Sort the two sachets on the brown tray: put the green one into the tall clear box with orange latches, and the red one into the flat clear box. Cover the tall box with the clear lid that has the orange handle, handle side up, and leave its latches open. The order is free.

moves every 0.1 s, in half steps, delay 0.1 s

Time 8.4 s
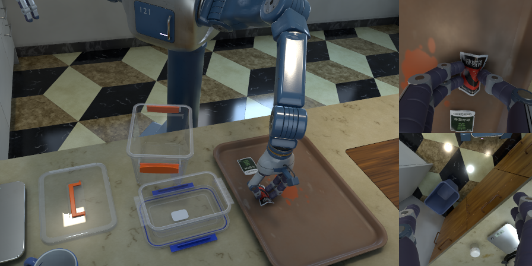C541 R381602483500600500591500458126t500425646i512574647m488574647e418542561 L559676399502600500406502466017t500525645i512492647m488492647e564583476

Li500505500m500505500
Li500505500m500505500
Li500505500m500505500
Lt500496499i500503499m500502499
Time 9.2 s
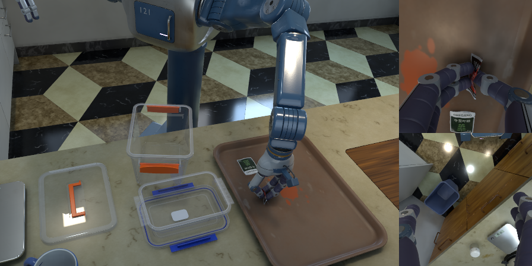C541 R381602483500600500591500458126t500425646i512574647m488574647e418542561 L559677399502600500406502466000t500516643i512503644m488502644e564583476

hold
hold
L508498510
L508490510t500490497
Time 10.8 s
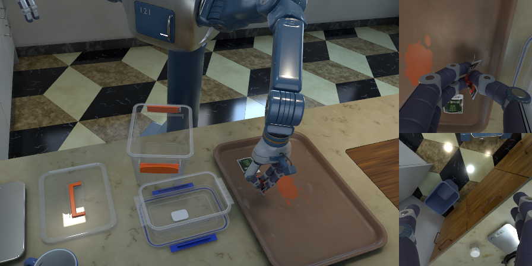C541 R381602483500600500591500458126t500425646i512574647m488574647e418542561 L554665397501600500406501466000t500513643i512501647m488501646e561578477

hold
hold
hold
hold
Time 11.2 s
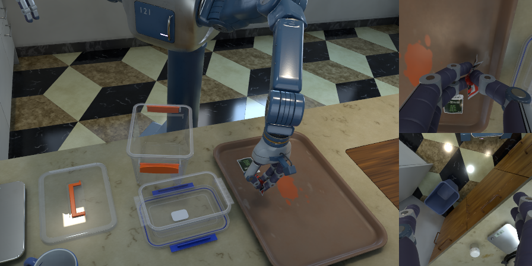C541 R381602483500600500591500458126t500425646i512574647m488574647e418542561 L554665397501600500406501466000t500514643i512502646m488502645e561578477

hold
Lt500488495
hold
hold
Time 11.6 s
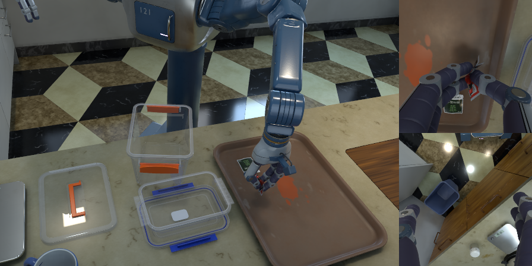C541 R381602483500600500591500458126t500425646i512574647m488574647e418542561 L554665397501600500406501465000t500515644i512502646m488502645e561578477

hold
hold
hold
hold
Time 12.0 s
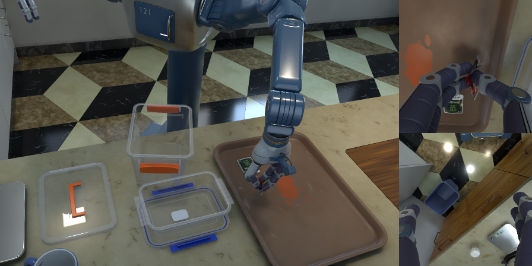C541 R381602483500600500591500458126t500425646i512574647m488574647e418542561 L554665397501600500406501465000t500515644i512502646m488502645e561578477

hold
hold
hold
hold
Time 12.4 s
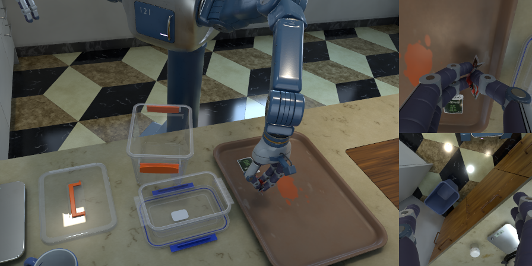C541 R381602483500600500591500458126t500425646i512574647m488574647e418542561 L554665397501600500406501466000t500515644i512502646m488502645e561578477

hold
hold
hold
hold
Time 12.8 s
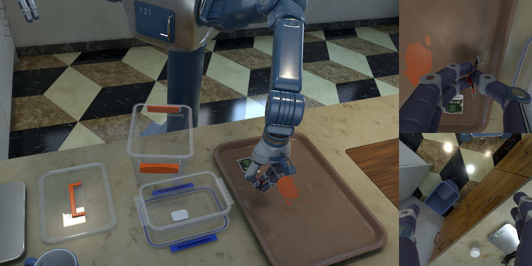C541 R381602483500600500591500458126t500425646i512574647m488574647e418542561 L554665397501600500406501465000t500515644i512502646m488503645e561578477

hold
hold
hold
hold
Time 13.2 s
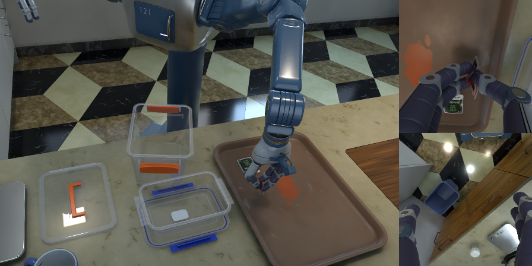C541 R381602483500600500591500458126t500425646i512574647m488574647e418542561 L554665397501600500406501466000t500515644i512502646m488502646e561578477

Lm500511494
hold
hold
hold
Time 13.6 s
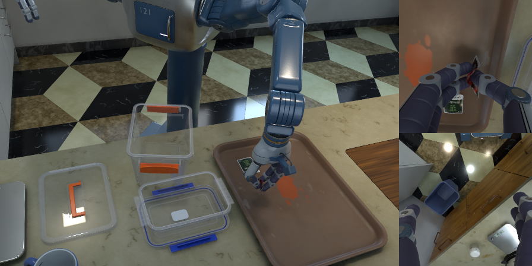C541 R381602483500600500591500458126t500425646i512574647m488574647e418542561 L554665397501600500406501466000t500515644i512501646m488502646e561578477

hold
L486484502500498502500
L464472493498498504500
L440460485498498508500
